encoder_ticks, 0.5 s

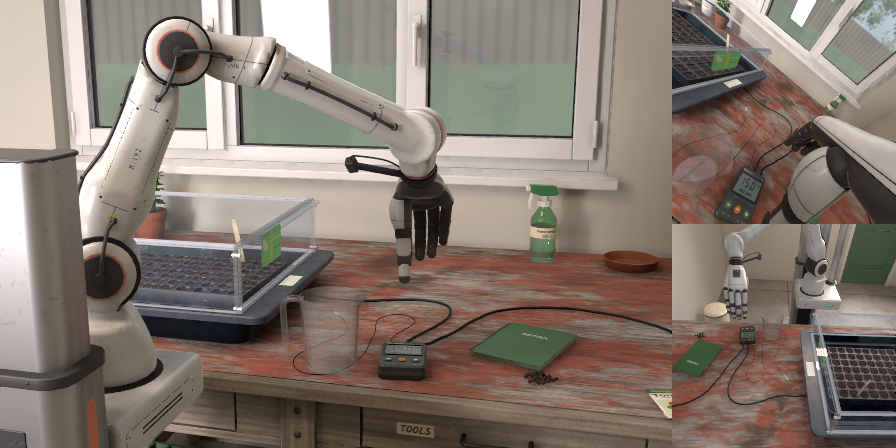R joints 61 15 100 24 66 -106, 445 -419 216, 0 0 -100, 100 10 0, 136, tips 21 -16 175, 30 148 177, 6 149 178, -18 150 173, -40 147 146. Torso joints 477. Camera -1033 -688 628, 94 26 -22, 27 -96 -1
2740,2224,3186,2321,2795,844,136,21,-16,175,30,148,177,6,149,178,-18,150,173,-40,147,146,477

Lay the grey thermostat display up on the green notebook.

2732,2284,3251,2417,2695,753,136,21,-15,175,30,148,177,6,149,178,-18,150,173,-40,147,146,477
